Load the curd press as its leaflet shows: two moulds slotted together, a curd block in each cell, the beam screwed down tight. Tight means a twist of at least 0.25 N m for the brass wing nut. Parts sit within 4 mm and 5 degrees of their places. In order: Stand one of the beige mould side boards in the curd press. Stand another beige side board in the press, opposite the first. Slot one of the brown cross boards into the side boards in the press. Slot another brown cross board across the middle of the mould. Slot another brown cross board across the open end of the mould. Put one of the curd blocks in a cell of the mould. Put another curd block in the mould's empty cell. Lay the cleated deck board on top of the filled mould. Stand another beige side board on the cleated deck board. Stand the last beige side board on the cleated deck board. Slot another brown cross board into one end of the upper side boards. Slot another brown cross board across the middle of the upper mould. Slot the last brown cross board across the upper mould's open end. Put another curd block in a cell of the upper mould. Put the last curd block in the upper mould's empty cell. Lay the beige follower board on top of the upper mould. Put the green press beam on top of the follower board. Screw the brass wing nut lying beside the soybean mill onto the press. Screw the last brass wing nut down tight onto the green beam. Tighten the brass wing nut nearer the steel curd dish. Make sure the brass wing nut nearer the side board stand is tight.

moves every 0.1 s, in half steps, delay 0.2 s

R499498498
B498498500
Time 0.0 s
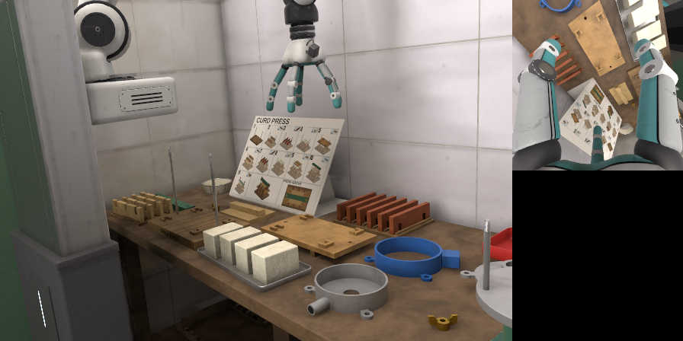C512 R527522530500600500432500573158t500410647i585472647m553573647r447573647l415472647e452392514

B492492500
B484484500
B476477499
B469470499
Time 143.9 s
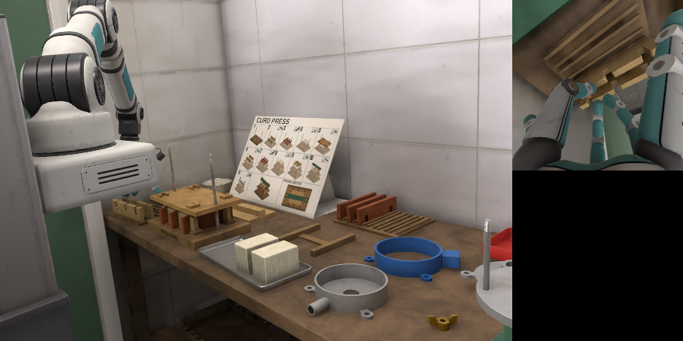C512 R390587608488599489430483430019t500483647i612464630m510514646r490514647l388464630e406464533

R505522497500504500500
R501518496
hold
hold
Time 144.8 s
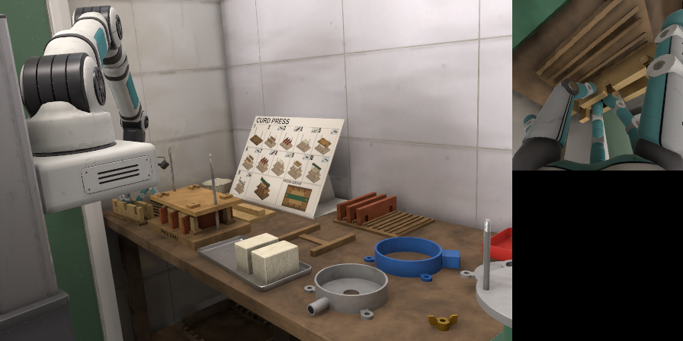C512 R392593608487598488428482433018t500483647i612464630m510514646r490514647l388464630e407468535

R501490498t500505497m498497498r503495497l498499498
R501474498t500513492i498501502m494492494r507490493l501500500
R505448497t500520487i495502504m491487490r511485489l504501504
R511420497t500521486i493502506m490486489r511484488l507502506
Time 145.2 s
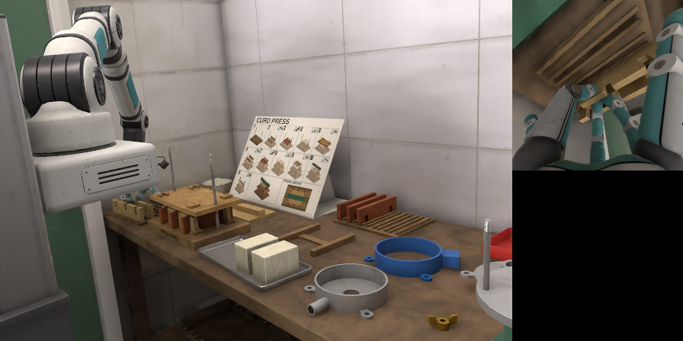C512 R392593608487598488428482433012t500486647i612464630m508511647r492511647l389464631e407468535

R527404499i493502506l506502505
R547402503501502498500i495501503r509484489l506502504
R570414503501502496500i497501502m491486490l504502503
R592432505501504496500i497501502r508484489l503501502
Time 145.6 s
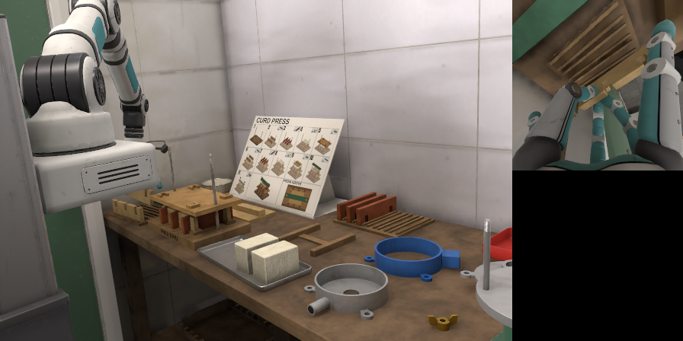C512 R395578608487598489428483433008t500488646i604466637m507510645r494510646l395466636e409458530

R611452505501504496500i495502503m492486490l505502503
R622466503503504497500
R622476489503504497500
R619482469504504495500i496501502l505501502
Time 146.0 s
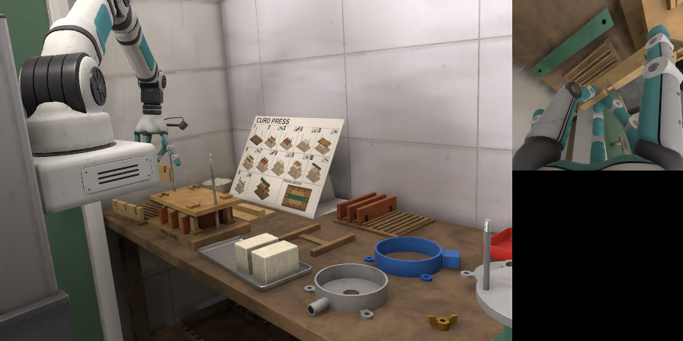C512 R411564609489599490426485435008t500488646i600467640m507510645r494510646l399468639e418451526

R604492440504504495500i496501502r508483489l505501502
R585502412504504495500i496501502l505501502
R566508392504504495500i496501502r507483489l504501502
R549512381502504494500
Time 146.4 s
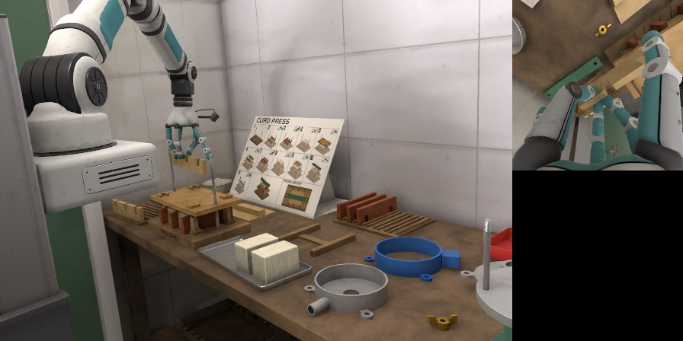C512 R440560603491599493423489437008t500488646i594469643m507510645r494510646l407470643e428446521

R536514388501502496500
R527514404501502498500
R520516429501502498500
R512518460
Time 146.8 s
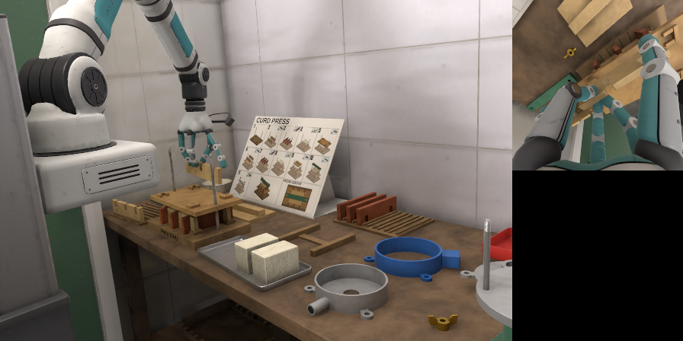C512 R452563580494600496421493439008t500488646i590470645m507510645r494510646l411471645e432434508

R504514485i499501500m493485490
R502508494
hold
hold
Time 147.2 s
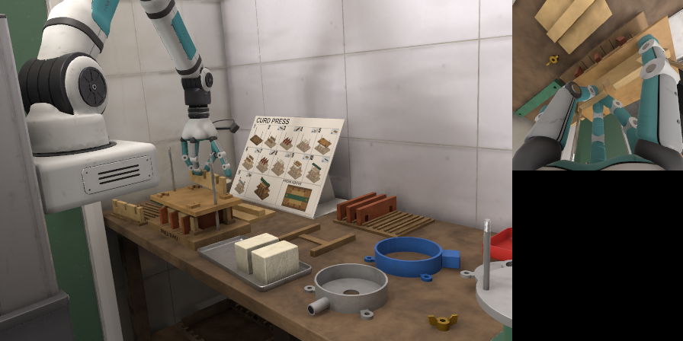C512 R454566570495600497421494440008t500488646i590470645m507510645r494510646l411471645e433432504

hold
R499496498499500498500r506483489
R501498498497500497500
R501500498495500496500
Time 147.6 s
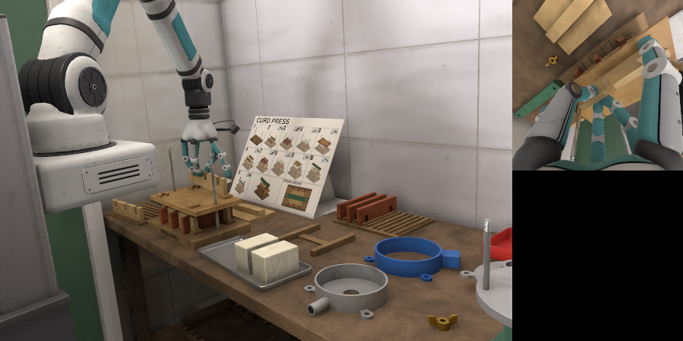C512 R455567570495600496420494440008t500488646i589471645m507510645r494510646l411471645e434432505

R499500498493500494500
R498500499490500491500
R500500500488500490500
R500506500491500493500t500521486m494485490r505483490
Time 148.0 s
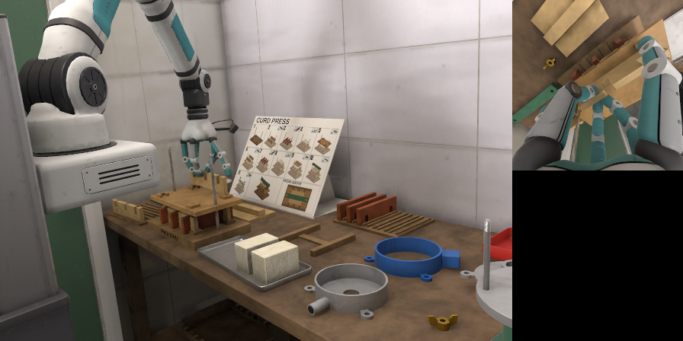C512 R455567570498600492420494440008t500488646i589471645m507510645r494510646l411471645e433433506

R498510499495500496500
R498510499
R498508501
R498508499506500502500
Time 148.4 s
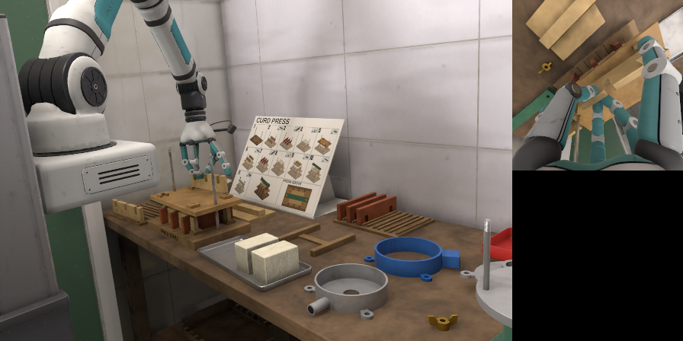C512 R455569570503599485420494440008t500488646i589471645m507510645r494510646l411471645e432435509

R501508496509500505500
R502504492507500504500
R502502494505500504500
hold
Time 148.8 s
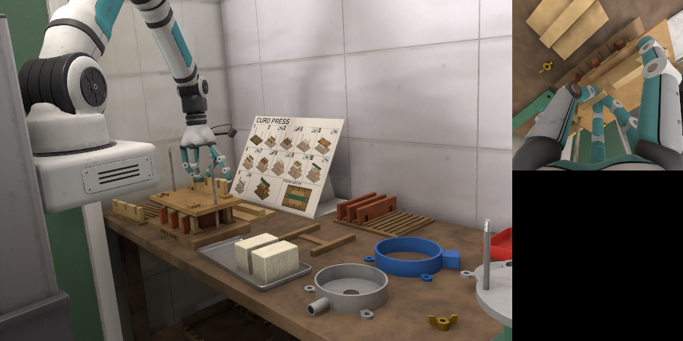C512 R455571570501599489420494440008t500488646i589471645m507510645r494510646l411471645e433436510

hold
Rt500516490m496489493r505488493
Rt500506497m499496498r501495498
R499498496t500499500m500501500r499500500
R499496496r499500500
R501492498m501500500r499500500
R501486498t500500499m501500499r499501499
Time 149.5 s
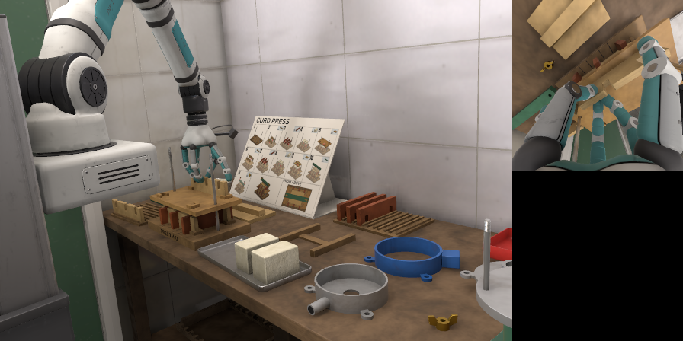C512 R455571570500600491420495440010t500486647i589471645m507511646r493510646l411471645e433435509

R501472498t500498499m502502499r499502499
R497462495r498502499
R477464492i503499499l497499499
R454470487502498501500i512496494m501501501l488496493
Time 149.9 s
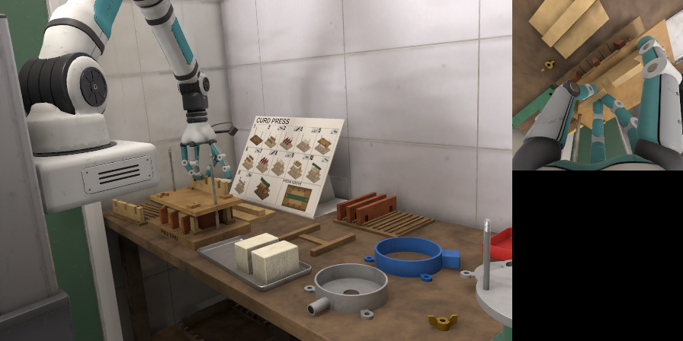C512 R455569570500600491420494440013t500485646i589471645m508512645r492512646l411471645e433434507

R426466481504496501500i513496492r499501501l487496492
R405458475504496501500t500499501i515495489r499501501l485495489
R393456476504496499500i512496491m500500501l488496492
R387462480504496499500i510497492l492498494
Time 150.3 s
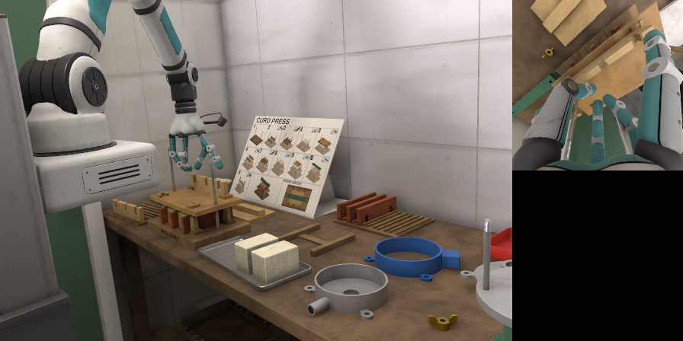C512 R445561568500600492421495439017t500483646i598468640m510514646r491513646l402468640e427428501

R384480500504494501500l494498496
R385502523504494501500i503499497l496499497
R399530548504496501500
R416550568503496503500
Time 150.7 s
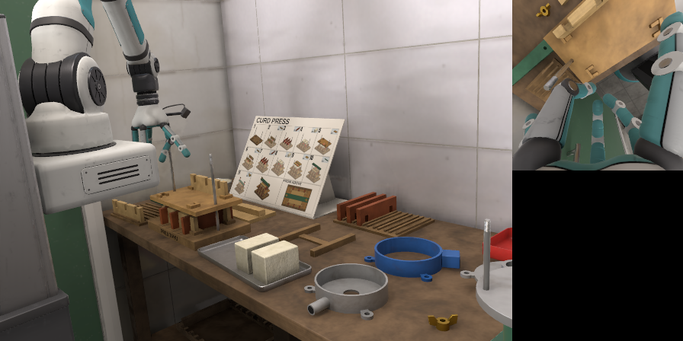C512 R421554565501600496423498436019t500482647i611464631m510514646r490514646l390464632e417422493

R430564578503498503500
R437568582504498501500
R439570582504498501500
R442570581504498501500
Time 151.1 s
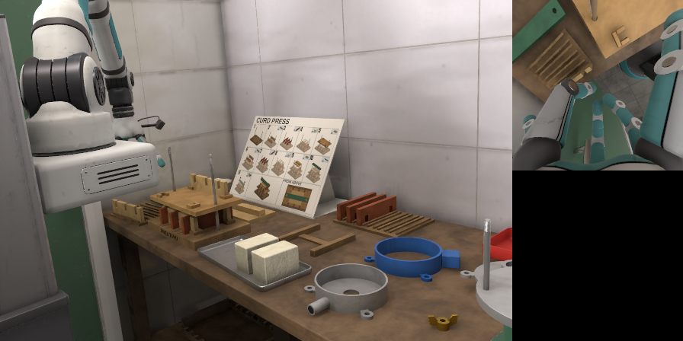C512 R403562577501600498425499434018t500482647i612464629m510514647r490514646l388464630e409431506

R450566573504498501500
R458560559504498501500
R476548535
R492534514
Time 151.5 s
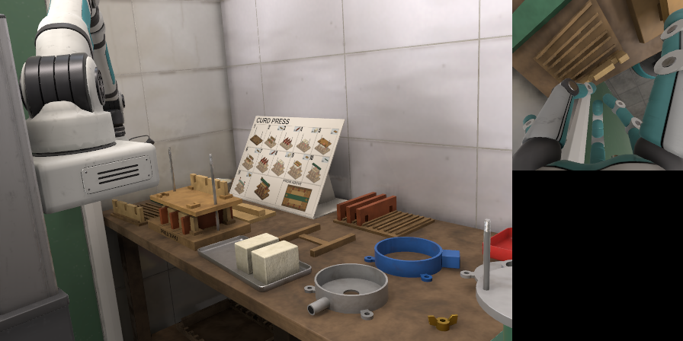C512 R389579597501600499426500432018t500482647i612464629m510514646r490514646l388464630e402447522

R499518502
hold
hold
hold
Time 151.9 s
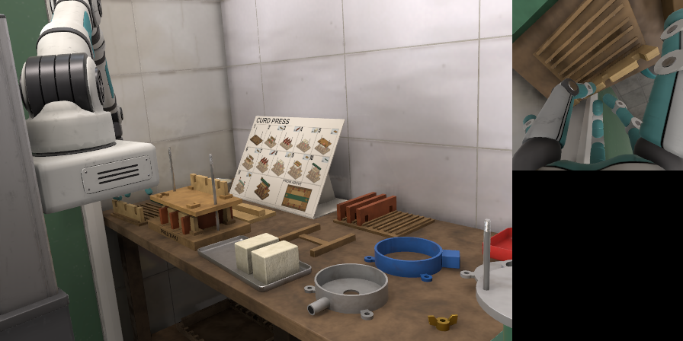C512 R385587601501600500426500432018t500482647i612464629m510514646r490514646l388464630e400455527

hold
hold
R500496500
hold
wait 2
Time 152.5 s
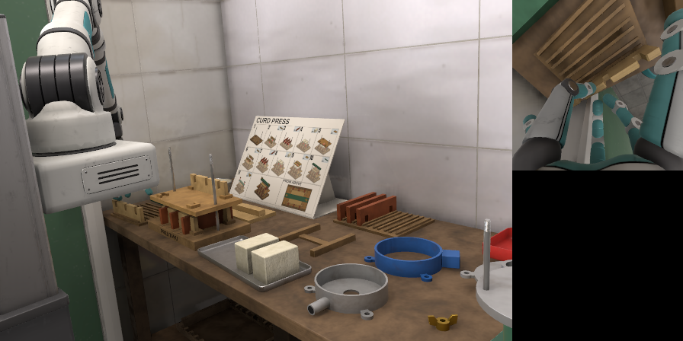C512 R385587602501600500426501432018t500482647i612464629m510514646r490514646l388464630e400455527

R501512496
R502524494499500502500
R502528494
R499524496
R499514498
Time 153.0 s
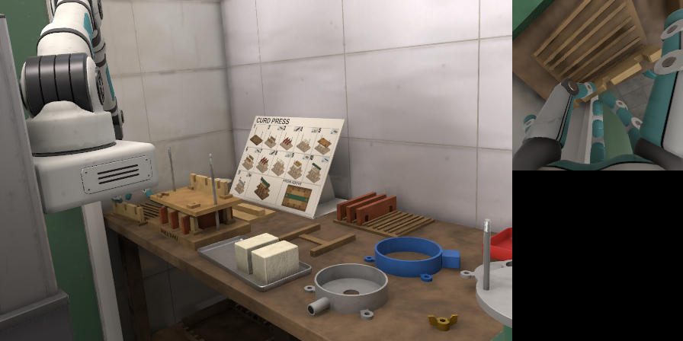C512 R385590602500600500426500432018t500482647i612464629m510514646r490514646l388464630e400457528

hold
hold
hold
Rt500504500m498497500r502497500
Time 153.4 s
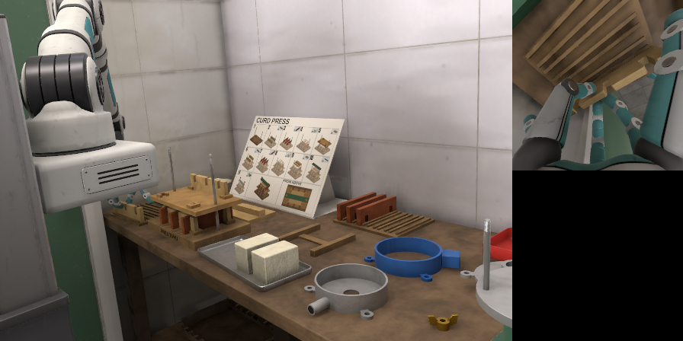C512 R385593601500600500426500432018t500482647i612464629m510514646r490514646l388464630e400459529

Rt500506500m497496500r502496500
Rm497496500r503496500
Rt500504500m497496500r503496500
R501488498t500505496i500500501m497496497r502496497
R501472498t500513492i497501503m494490493r506491493l502501502
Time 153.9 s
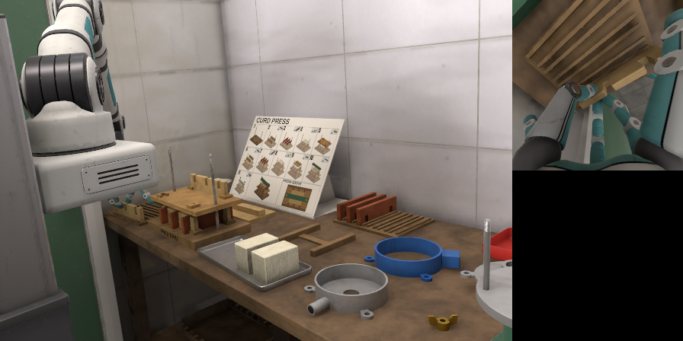C512 R385593601500600500426500432012t500486648i612464629m508512647r492512647l388464630e400459529

R501446496t500521486i494502505m490485488r510486489l505502504
R502420494t500521486i494502505m490485488r510486489l508502506
R510402486t500521486i494502505m490485488r509485489l507502506
R520398473i494502505l504501503
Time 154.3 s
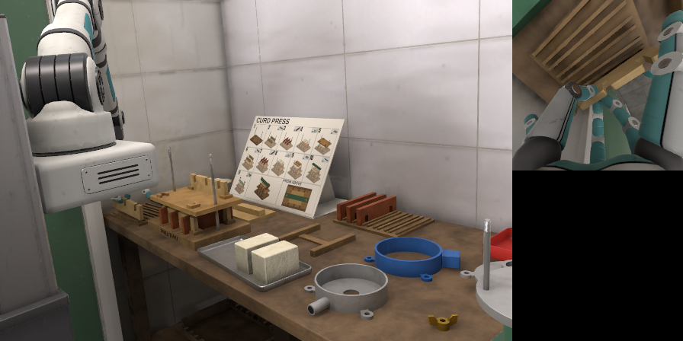C512 R385587601500600500426500432009t500488646i610465632m507510646r493510646l390465632e400455527

R535408456500502500500i494502504m491484489l501501501
R552424436498506499500i494502504l501500501
R565444417498506499500i493502504
R572462406500506500500i493502504r508485490
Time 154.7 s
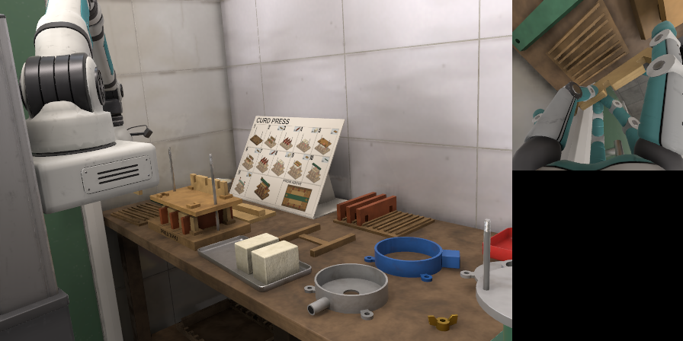C512 R390567596500600501426500433008t500488646i603467637m506510646r493510645l400467640e404441516

R580478402498506499500i493502504
R586490404498506499500i494502503
R592502410498504499500i494502503m492484489
R598514418498504499500
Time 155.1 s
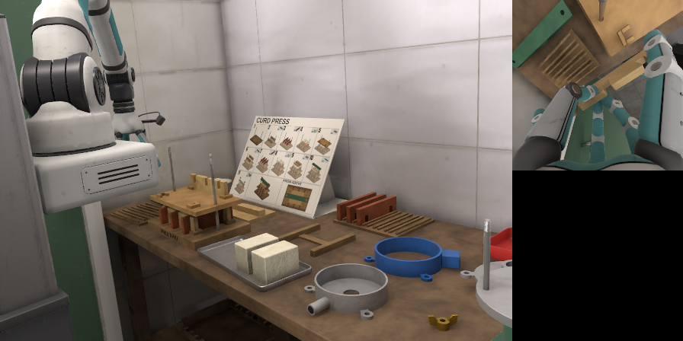C512 R403559580499600501423500436008t500488646i596469641m506510646r493510645l400467640e411427501

R594522431
R582524444
R559524461
R531524478501502498500
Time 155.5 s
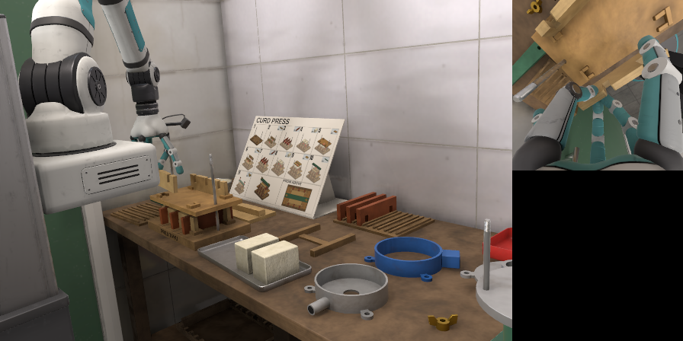C512 R423560561499600500421499439008t500488646i590471645m506510646r494510645l400467640e419422492

R513518489
R504508495
hold
R501498498
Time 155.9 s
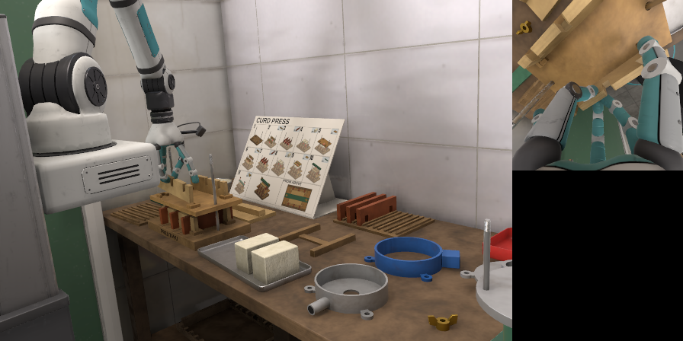C512 R434566554499600500421499439008t500488646i589471645m506510646r494510645l400467640e423423493

R501498498
R501498498499500498500m493483488r507485490
R501498498497500497500
R498498499497500497500
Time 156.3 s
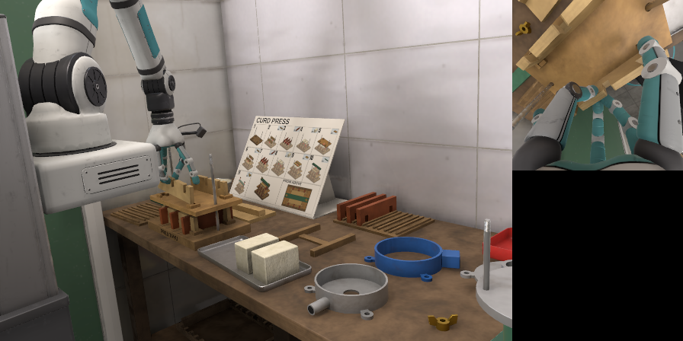C512 R434566554500600500420500439008t500488646i589471645m506510646r494510645l400467640e423423493

R499500498497500497500
R501500498495500495500
R500502500492500491500
R499502502491500489500
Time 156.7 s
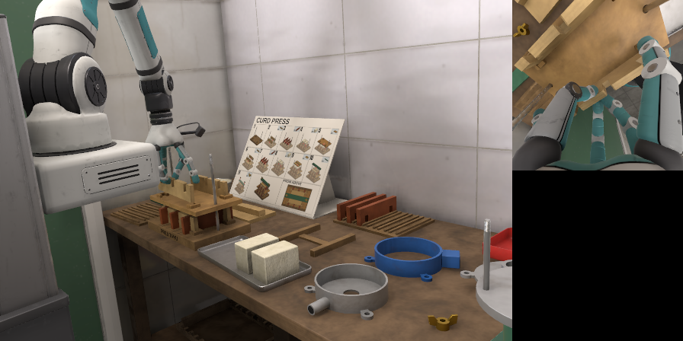C512 R435567554502600497420500439008t500488646i589471645m507510646r494510645l400467640e422423494

R500502500491500489500
R500504500494500492500
R499512498m493483489r506484490
R499512498
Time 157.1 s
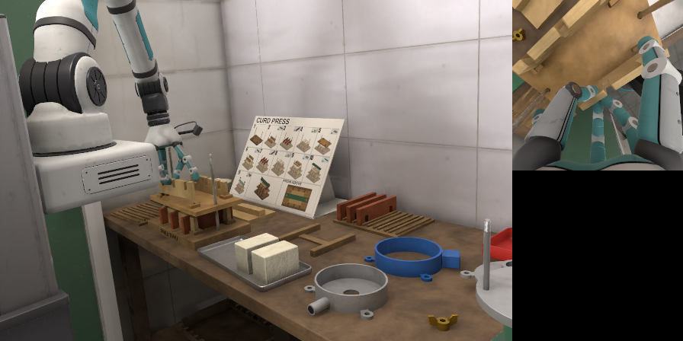C512 R435568555510599490421502439008t500488646i589471645m507510646r494510645l400467640e421425498

R498508501
R498504501503498503500
R499506498507500504500
R502506494507500504500
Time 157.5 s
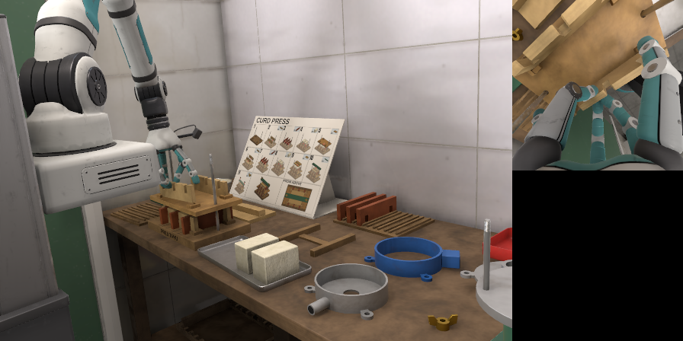C512 R434570555510599490421502439008t500488646i589471645m507510646r493510645l400467640e421427500

R502504494505500504500
R501502496503500503500
R501500496
hold
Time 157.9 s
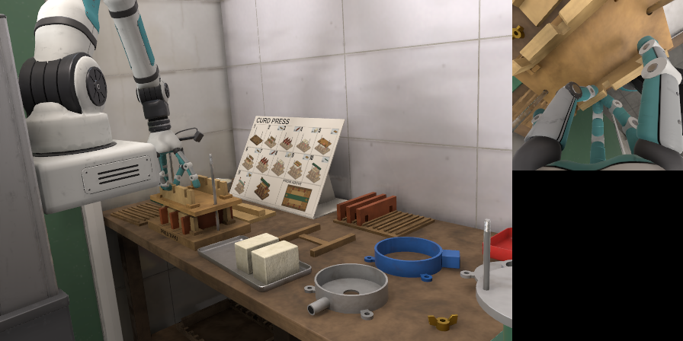C512 R434571555507600494421502439008t500488646i589471645m507510646r493510645l400467640e421426499

Rm494482489r505484491
hold
Rt500511494m497491495r503492496
Rt500501500m499500500r501500500
R501498496t500499500m500501500r500501500
Rm501500500
R501494498t500500499m501500499r499500499
R501488498t500499499m501500499r499500499
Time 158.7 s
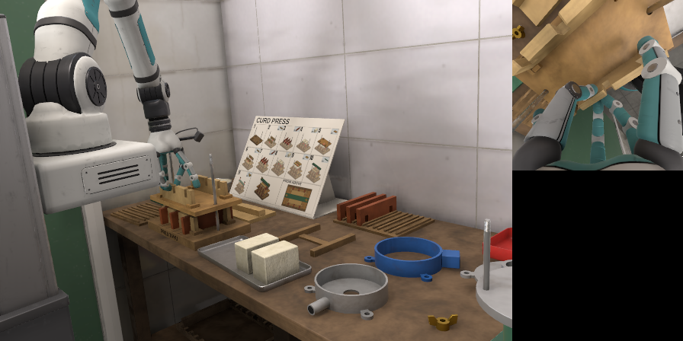C512 R435571555507600495421502439011t500486647i589471645m507512647r493512646l400467640e422426499

R499478498t500498499m502502499r498502499
R499468498
R499452498i503499499l498500499
R501434498t500499500i512496494m501501501r499501501l493498495
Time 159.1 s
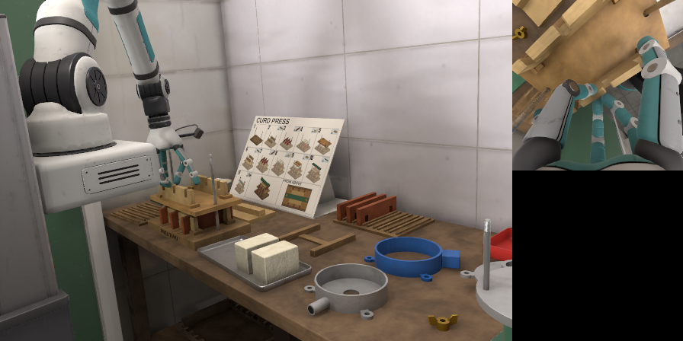C512 R435568555507600495421502439014t500484646i589471645m508512646r492512645l400467640e421425497

R505418495i513496492
R512406493i513496492
R530412488500502500500i512496491l496499497
R560432480500504500500i510496492l496499497
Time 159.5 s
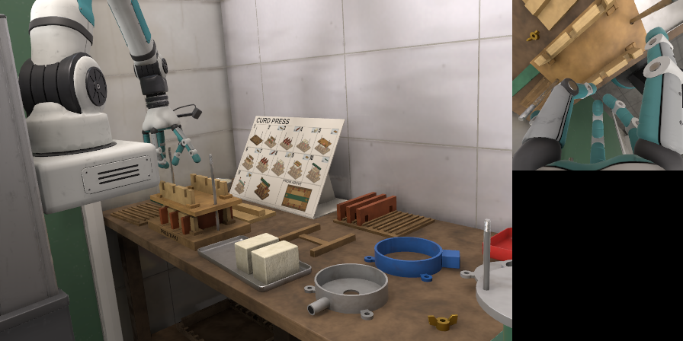C512 R435553555507600495421503439018t500483646i600468639m510514646r490514646l396466637e420420488

R586458475499506502500l496499497
R606482470502510501500i504499496l496499496
R616502471502516501500l496499496
R620516474504524501500l496498496
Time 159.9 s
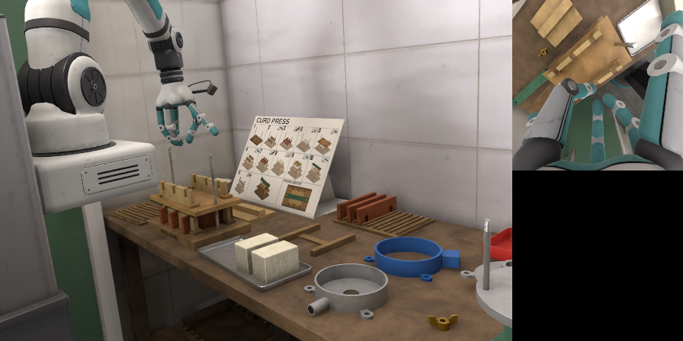C512 R447541551506600495419502441018t500483646i611464631m510514646r490514646l392465634e421416476

R618528480504532501500
R616538487506538502500
R615546491508544502500
R615550491508548502500
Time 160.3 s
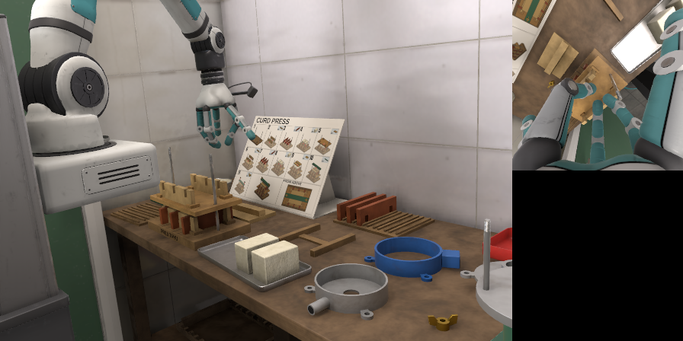C512 R475545546503600497409502460018t500483646i613464629m510514646r490514646l388463629e430418479

R612550493505548504500
R612550494505548504500
R614548493507548504500
R614548493507548504500
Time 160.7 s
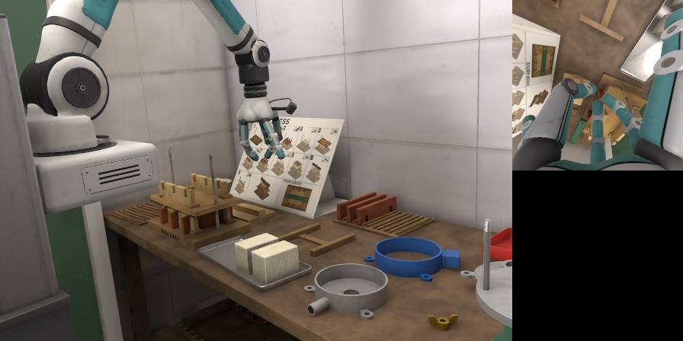C512 R500555545499600501400499494018t500483646i613464629m510514646r490514646l387463629e445425487

R612550492505548505500
R612550494504548507500
R612550494504548507500
R612548492504548507500
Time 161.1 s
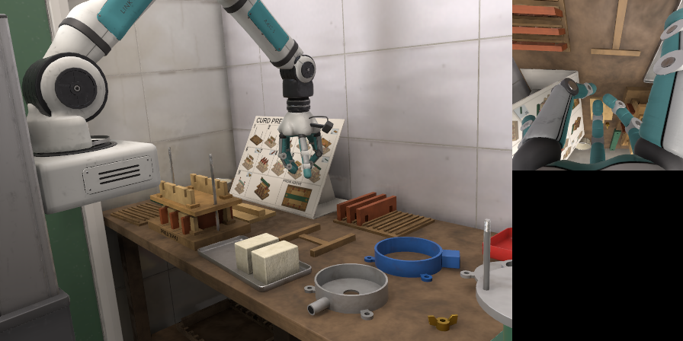C512 R525566544495600506405494529018t500483646i613464629m510514646r490514646l387463629e463437491

R612548492504548507500
R612548494502548507500
R602546494502544507500
R587538494502536507500
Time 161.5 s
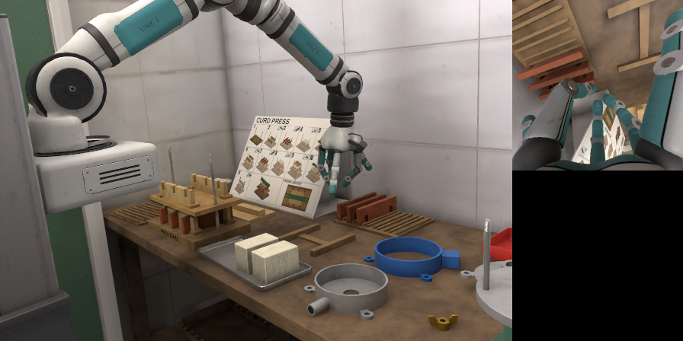C512 R550577543491599511422487561018t500483646i613464629m510514646r490514646l387463629e480456492

R561532497503526505500
R532528499501514502500
R511520499500506500500
R502508499
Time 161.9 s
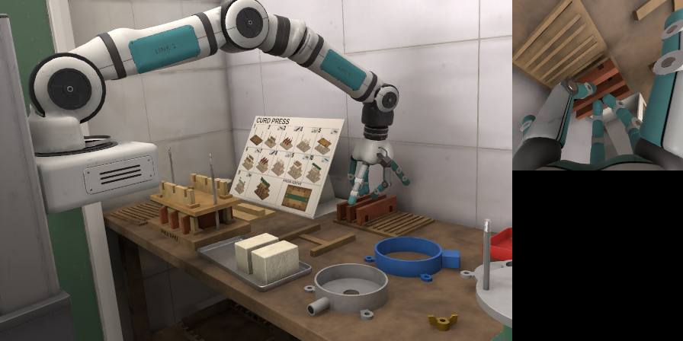C512 R566585542489598514440482578018t500483646i613464629m510514646r490514646l387463629e491478492

hold
hold
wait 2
R496498499
hold
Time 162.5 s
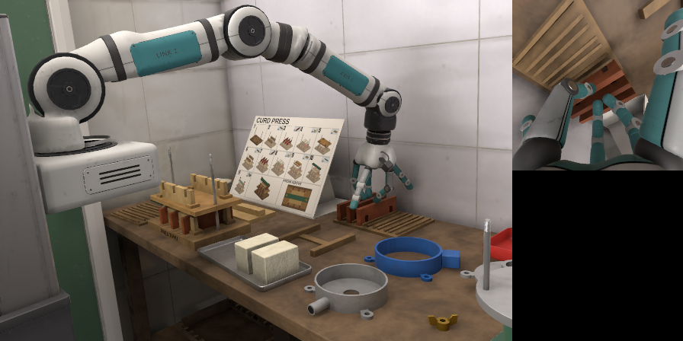C512 R567587542489598514441482579018t500483646i613464629m510514646r490514646l387463629e492481492

hold
hold
R498512499
R498524499
R498528499
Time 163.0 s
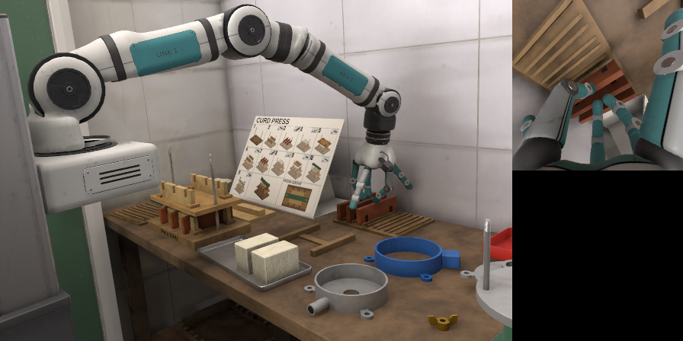C512 R567587542489598514441482579018t500483646i613464629m510514646r490514646l387463629e492481492

R498522499
R499514498
R499504498
hold
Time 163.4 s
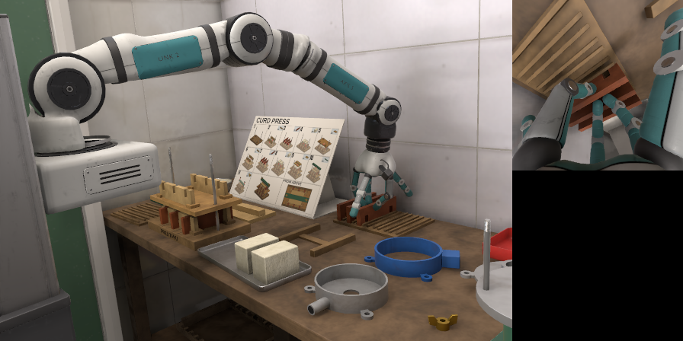C512 R567593543489598514441482579018t500483646i613464629m510514646r490514646l387463629e492485492

hold
Rt500502500m498497500r501498500
Rt500504500m497496500r502497500
hold
